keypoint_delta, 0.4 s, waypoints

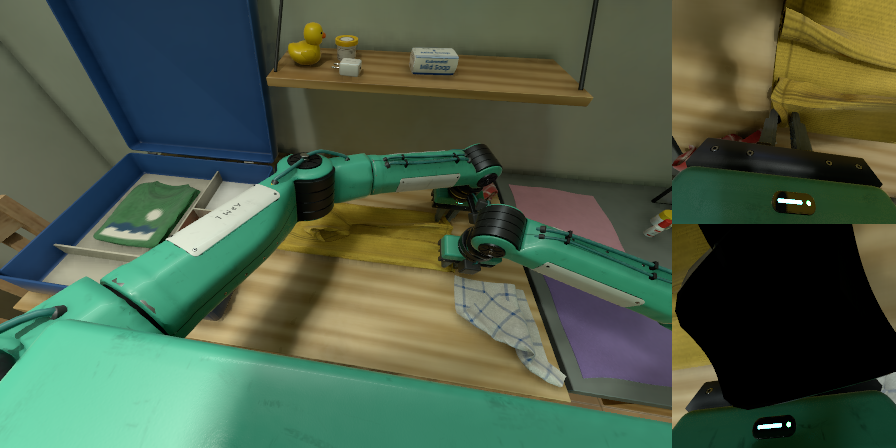R 284 545 305, 4 97 24, 99 0 -15, 17. L 305 545 454, 2 99 14, -99 0 15, 18. Base. Head 9 52. Camera 562, 0 78 62, 100 0 0

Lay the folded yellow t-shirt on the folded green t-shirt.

R496504500507500499490500502 L494503501509500499492500501 B500500500 E499500
